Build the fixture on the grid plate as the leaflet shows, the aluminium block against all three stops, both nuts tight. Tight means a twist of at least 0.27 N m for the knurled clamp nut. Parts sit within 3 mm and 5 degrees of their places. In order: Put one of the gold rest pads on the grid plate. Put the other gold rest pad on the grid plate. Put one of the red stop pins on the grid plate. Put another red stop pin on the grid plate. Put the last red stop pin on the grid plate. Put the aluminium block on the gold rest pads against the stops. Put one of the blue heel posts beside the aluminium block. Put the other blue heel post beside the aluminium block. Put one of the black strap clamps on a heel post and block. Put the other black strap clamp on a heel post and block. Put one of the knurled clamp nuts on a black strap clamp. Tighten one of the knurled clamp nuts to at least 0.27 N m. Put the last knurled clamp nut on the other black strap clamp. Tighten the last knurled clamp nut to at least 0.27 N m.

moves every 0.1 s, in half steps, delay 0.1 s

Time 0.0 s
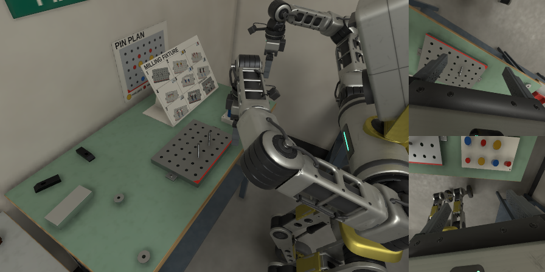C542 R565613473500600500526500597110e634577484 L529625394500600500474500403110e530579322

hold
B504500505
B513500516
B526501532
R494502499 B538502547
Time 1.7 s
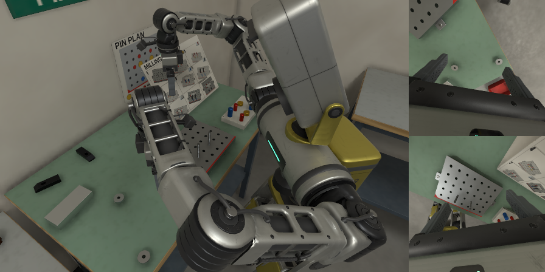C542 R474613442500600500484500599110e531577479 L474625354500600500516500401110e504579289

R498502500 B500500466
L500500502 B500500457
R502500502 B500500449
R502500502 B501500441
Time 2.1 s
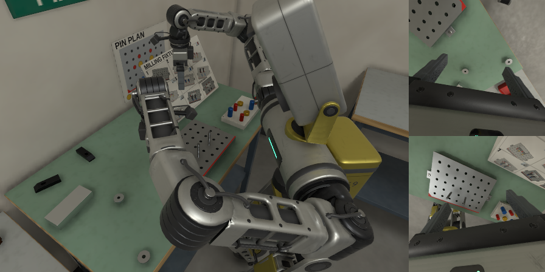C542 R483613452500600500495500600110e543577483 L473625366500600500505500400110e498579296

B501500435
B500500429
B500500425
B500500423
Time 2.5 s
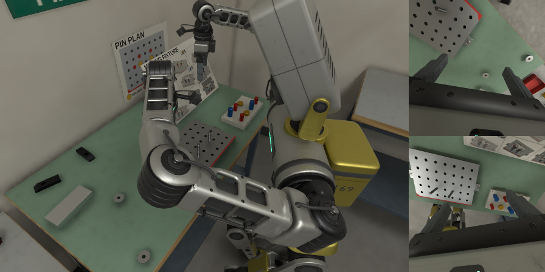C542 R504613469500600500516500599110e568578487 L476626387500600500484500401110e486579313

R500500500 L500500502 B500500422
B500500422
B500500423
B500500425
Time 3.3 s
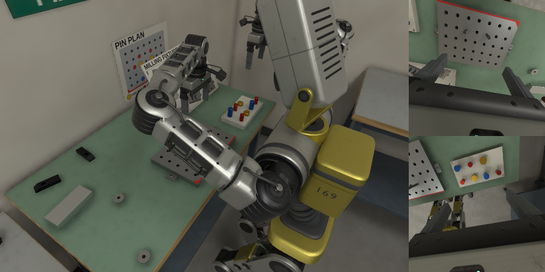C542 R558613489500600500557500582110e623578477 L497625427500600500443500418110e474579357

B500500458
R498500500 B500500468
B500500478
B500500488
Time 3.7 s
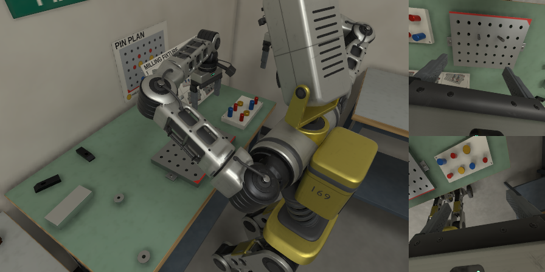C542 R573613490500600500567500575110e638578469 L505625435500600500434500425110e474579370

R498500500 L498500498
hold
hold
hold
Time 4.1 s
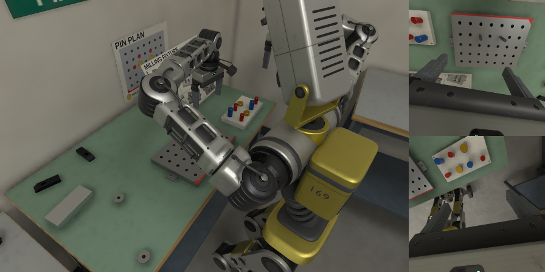C542 R574613490500600500567500574110e640577468 L505625436500600500433500426110e474579372

R500500500
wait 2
R512510497500510500500 L487506491
R527524492500520500500 L472512480500502500500
R549542488500536500500 L453518468500510500500
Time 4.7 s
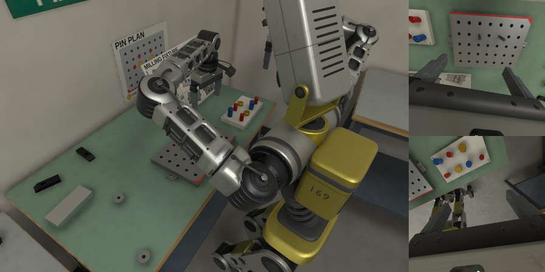C542 R576615490500600500571500570110e641579468 L504626435500600500432500426110e473579371

R561552485500544500500 L442520461500516500496
R541538488500534500500 L457516470500512500500
R518520494500518498500 L477508484500508500500
R510512497500510498500 L487504491
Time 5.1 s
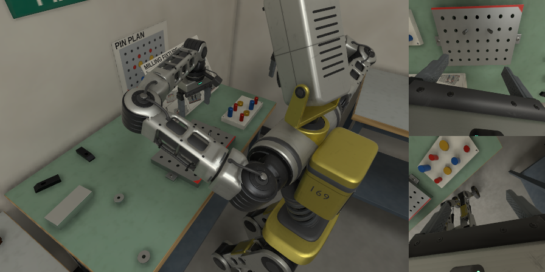C542 R585624487499600500587500550110e649597468 L494630428500600500426500433106e466583362

R510510497500508500500 L489504491498504500500
R510508497500510500500e506514497 L489504491498504500500
R510508497500510498500e510506495 L489504493500504500500
R506508497500508500500e508504497 L487504493500504500500
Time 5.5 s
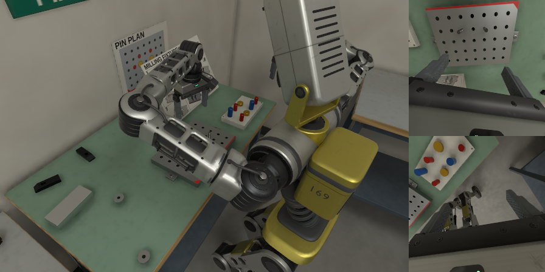C542 R587626486500600500590500544110e650602469 L491631426500600500424500435106e464584360

R504510496500506500500e513482487 L487504493500504500500
R506508496500506500500e522456474 L489504493500504500500
R510508497500508500500e525444466 L489504491500504500500
R510510497500510500500e521446466 L489504491500504500500
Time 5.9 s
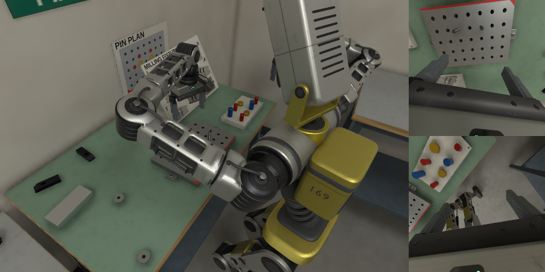C542 R589628486500600500592500539110e653598465 L489632425500600500422500438106e463585358

R510510497500510500500e512462475 L489504493500504500500
R508510497500508500500e510478481 L489504493500504500500
R508510497500510500500e509482483 L485504489500506500496
R508520495500522500500 L462512473500514500500
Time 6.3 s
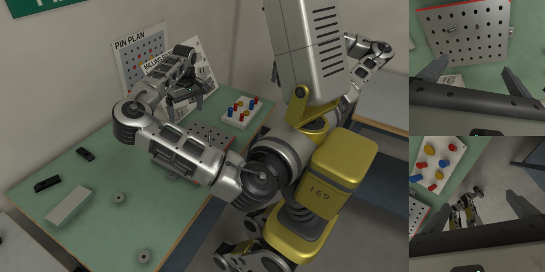C542 R591630485500600500595500532110e656590459 L486633423500600500420500440106e461585356

R505534492500530500486 L434524453500524500497e475518440
R493540493500506500500 L419530443500530500500e474522428
R479540494500474500483 L419528445500530500496e478526428
R464538497500462500500 L432522454500524500500e485524443
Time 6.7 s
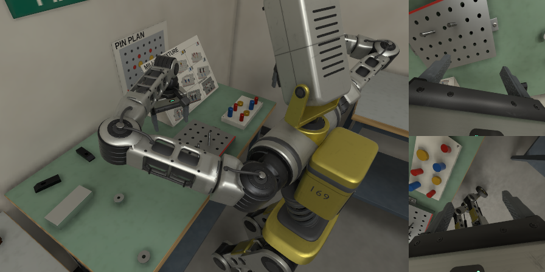C542 R590637484500600500597500524082e657587457 L472638413500600500410500456095e457589345

R454530500500464500500 L447518462500518500500e492514457
R452528500500466500500 L455516468500516502500
R450528502500466500484e439632559 L455516470498518502496
R438530501500466500500e420636553 L449518464498520500500
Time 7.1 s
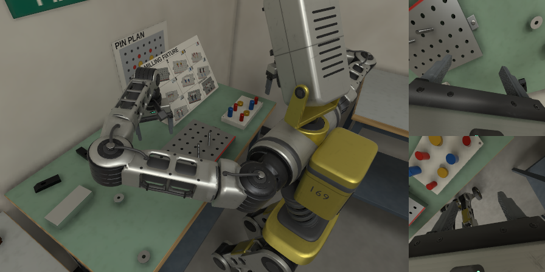C542 R581644483500600500587500550066e651602468 L460642405500600500405500470091e454593334

R426532500500462502500e411598542 L440520461500520500500
R420534499500456500485e417558533 L434524455500522500497
R418538499500452500500e422528529 L427526450500526500500
R428542500500460500496e444510521 L421528447500530500496
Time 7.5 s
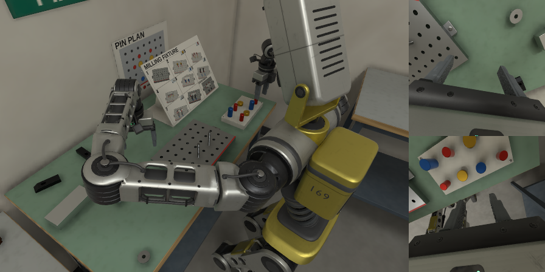C542 R562653484500600500564500577049e628625479 L444647394501600500401501489088e454598323

R454546500502476500500e471502511 L417528443500530502500
R476544500500488502500e494496503 L417528443500530502500
R490540501500496502500e508492499 L419530443500530500500
R498530500e510490499 L419530443500530500500
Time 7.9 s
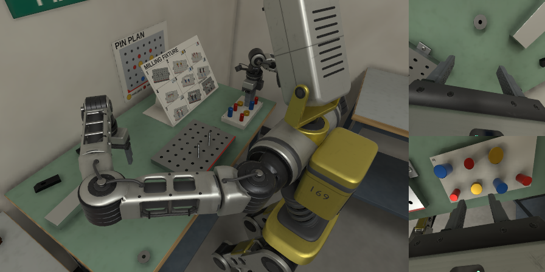C542 R555661484500600500554500584045e624626480 L428653383500600500400500509084e454601317

L419530443500530502500
L419530443500530502503
L419530445500530502500
L421528447500528500496
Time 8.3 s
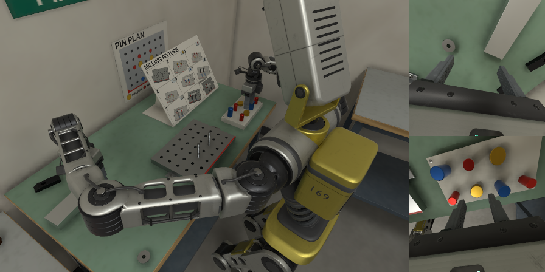C542 R555664484500600500554500584045e626624480 L410660370500600500405500531087e454604313

L427526450500524500500
L442524461500516502500
L462520477
L481514490
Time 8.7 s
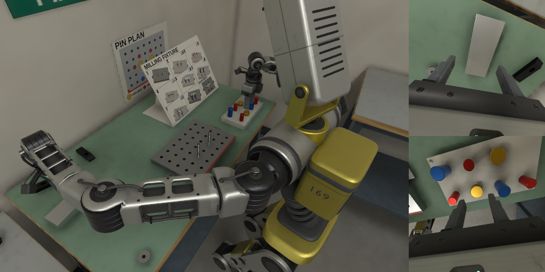C542 R555664484500600500554500584045e626624480 L396665360501600500411500545083e454607317

L494506497
L498502500
hold
hold
R500514502
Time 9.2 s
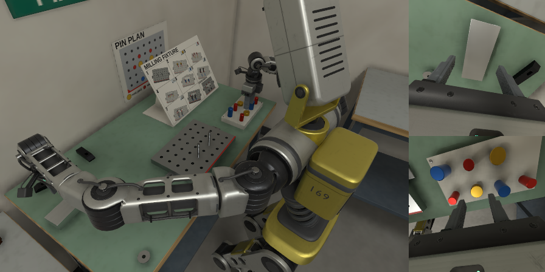C542 R555664484500600500554500584045e626624480 L394667360500600500411500545083e453608318

R500528502
R498540500
R496546500
R498542500
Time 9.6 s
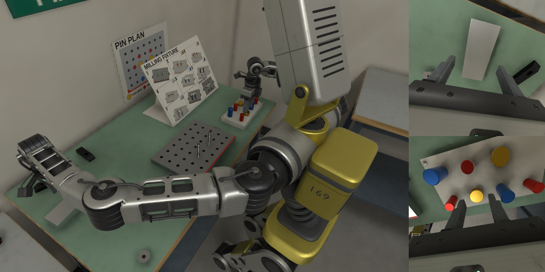C542 R555670484500600500554500584045e626626480 L395667360500600500411500545083e453608318

R500532500
R500516500
hold
hold
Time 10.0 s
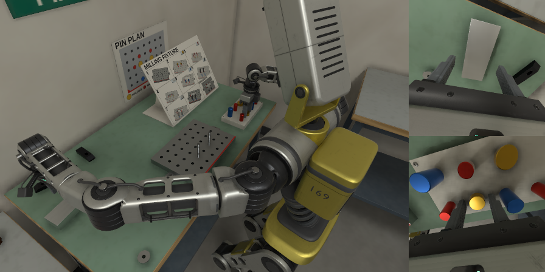C542 R555676484500600500554500584045e626628479 L395667360500600500411500545083e453608318

R500500500500500500460
R500500502500500500460
R500500502500500500460
R500500500500500500490
R500500500500500500490
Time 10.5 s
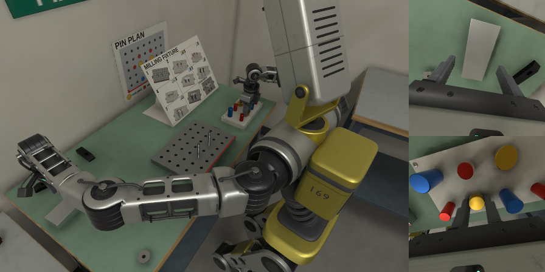C542 R555676484500600500554500584029e626628479 L394667360500600500411500545083e453608318

R500500500500500500490
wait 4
R500484500
R500464498
R496440494
R489422487
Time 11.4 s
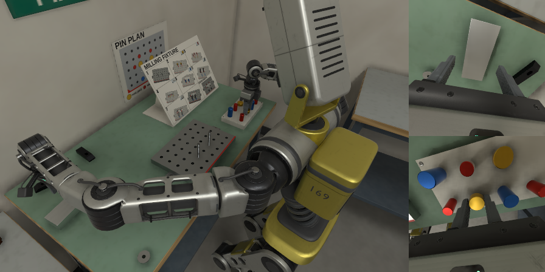C542 R554669484500600500554500584029e626626480 L395667360500600500411500545083e453608318

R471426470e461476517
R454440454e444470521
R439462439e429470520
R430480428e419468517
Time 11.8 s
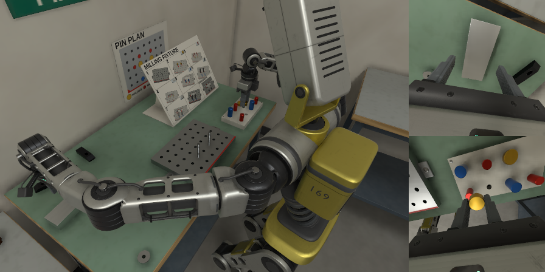C542 R547656476500600501554499584029e618622483 L395667360500600500411500545083e453608318

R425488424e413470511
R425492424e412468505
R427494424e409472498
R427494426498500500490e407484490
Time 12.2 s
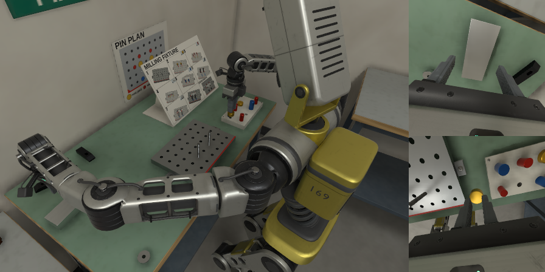C542 R531654460500600501554499584019e599615485 L395667360500600500411500545083e453608318

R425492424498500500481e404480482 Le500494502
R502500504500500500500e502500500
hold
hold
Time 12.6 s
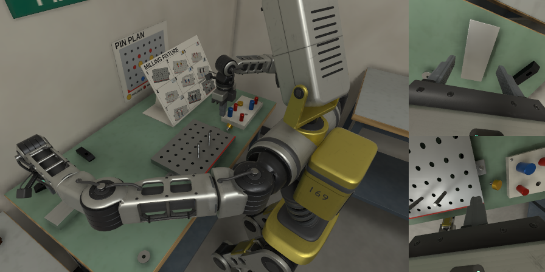C542 R525653454501600500554499584000e588613484 L395667360500600500411500545083e453607318

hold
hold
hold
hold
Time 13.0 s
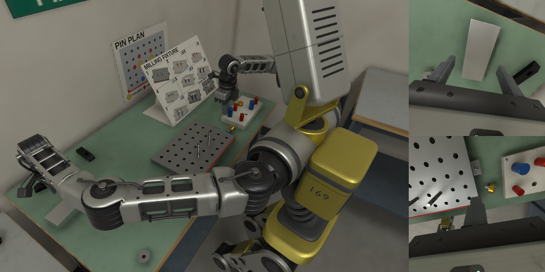C542 R525653454501600500554500584000e588613484 L395667360500600500411500545083e453607318

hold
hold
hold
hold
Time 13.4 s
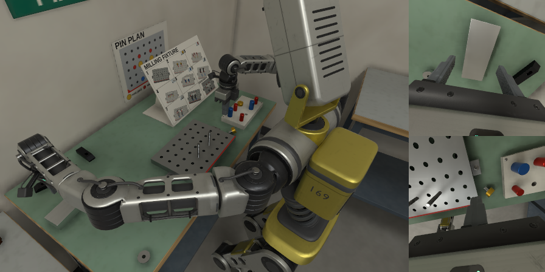C542 R525653454501600500554499584000e588613484 L395667360500600500411500545083e453607318

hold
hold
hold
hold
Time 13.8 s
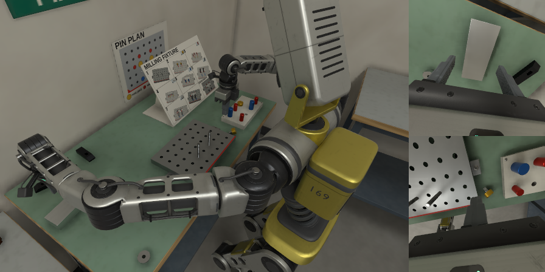C542 R525653454501600500554499584000e588613484 L395667360500600500411500545083e453607318

hold
R504506500502498502500
R508512501504494506514
R510516503507488513509
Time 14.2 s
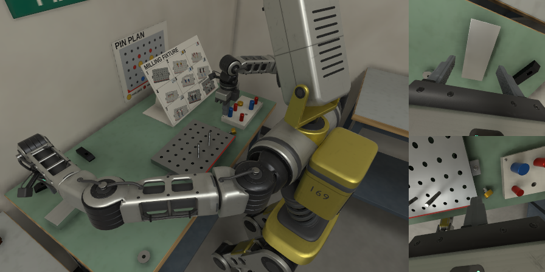C542 R526654454500600501553499585000e589613484 L394667360500600500411500545083e453607318

R510518505510484519514
R510520505510480521500
R510522505510478523511
R510522503510478525500
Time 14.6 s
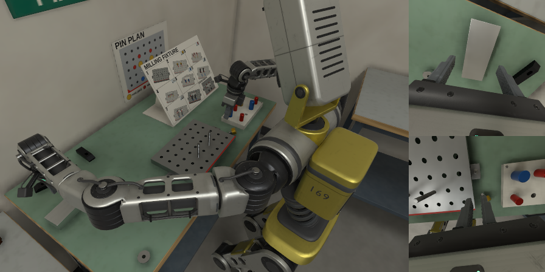C542 R528659455482598508540500592028e600616485 L394667360500600500411500545083e453607318

R512522503508478525510
R512522501508478525500
R512520501506478526500
R510520501506478526500
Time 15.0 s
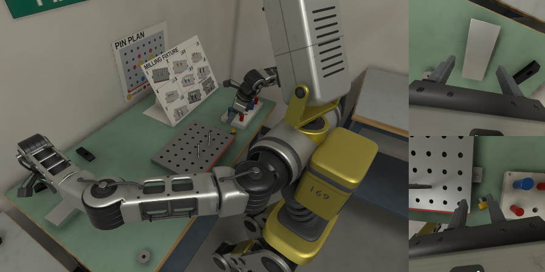C542 R531663455465593510526500597038e611618485 L395667360500600500411500545083e453607318

R510520501504478526500
R512518499502480526500
R510516499502482522505
R508518499501488514500
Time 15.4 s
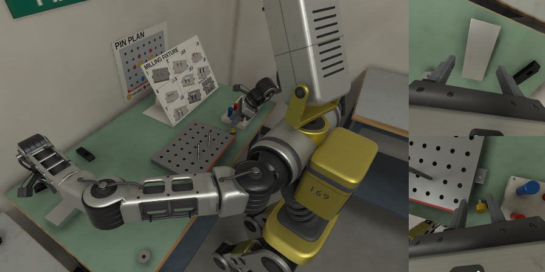C542 R533667456446584505510500599040e628619481 L395667360500600500411500545083e453607318

R508518499501494508497
R506512499
hold
hold
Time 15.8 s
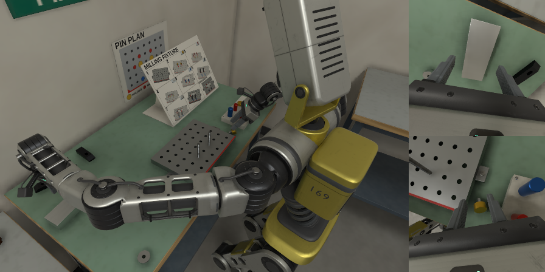C542 R534670455442581503506500600040e634618478 L394667360500600500411500545083e453607318

hold
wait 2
R506510501
R512520503
R516528503
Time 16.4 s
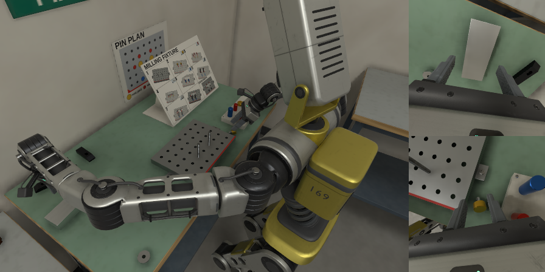C542 R535672456442581503506500600040e634618478 L394667360500600500411500545083e453607318

R518532500
R514532501
R508524499
R502512500
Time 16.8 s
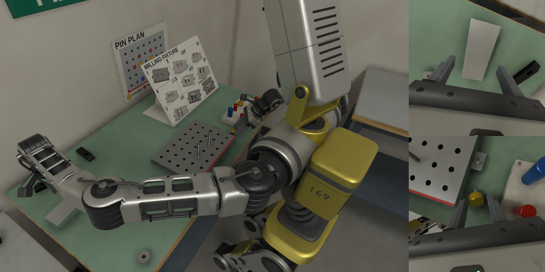C542 R538678456442581503506500600040e637619476 L395667360500600500411500545083e453607318

R500504500
hold
R500500500500498500460
hold
R500500500
